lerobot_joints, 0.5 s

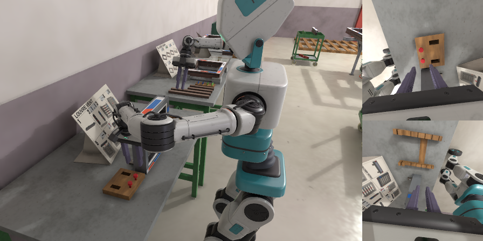R joints 128 68 -122 96 -50 80 -67, 441 -293 281, 1 48 -88, -100 1 0, 20. L joints 99 51 -109 99 100 -71 -45, 473 228 126, 0 -15 -99, 100 -1 0, 46. Torso joints 354. Base. Camera 47 966 772, 26 -84 -47, -95 -30 2
{"right_j1.pos": 128.1, "right_j2.pos": 68.4, "right_j3.pos": -122.0, "right_j4.pos": 96.4, "right_j5.pos": -50.5, "right_j6.pos": 80.4, "right_j7.pos": -66.7, "right_grip.pos": 16, "left_j1.pos": 99.0, "left_j2.pos": 50.7, "left_j3.pos": -108.7, "left_j4.pos": 99.3, "left_j5.pos": 100.0, "left_j6.pos": -71.4, "left_j7.pos": -44.6, "left_grip.pos": 36, "t1.pos": 354.4, "forward.pos": 0.0, "left.pos": 0.0, "turn_left.pos": 0.0}

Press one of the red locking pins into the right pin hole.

{"right_j1.pos": 128.0, "right_j2.pos": 68.5, "right_j3.pos": -122.2, "right_j4.pos": 96.4, "right_j5.pos": -50.5, "right_j6.pos": 80.2, "right_j7.pos": -66.9, "right_grip.pos": 16, "left_j1.pos": 94.9, "left_j2.pos": 49.3, "left_j3.pos": -111.2, "left_j4.pos": 97.9, "left_j5.pos": 97.0, "left_j6.pos": -65.9, "left_j7.pos": -44.7, "left_grip.pos": 36, "t1.pos": 356.0, "forward.pos": 0.1, "left.pos": 0.0, "turn_left.pos": 0.0}
